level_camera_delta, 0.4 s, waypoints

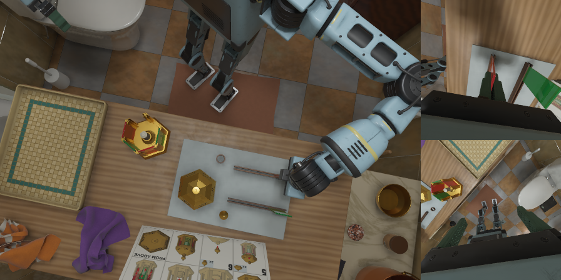R -359 599 360, 0 100 0, -73 0 68, 110. L 242 927 -9, 0 100 0, -20 0 -98, 3. Base. Camera 1028, 0 99 12, 100 0 0

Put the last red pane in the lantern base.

R500500500 L489434504500501500497 B500500500
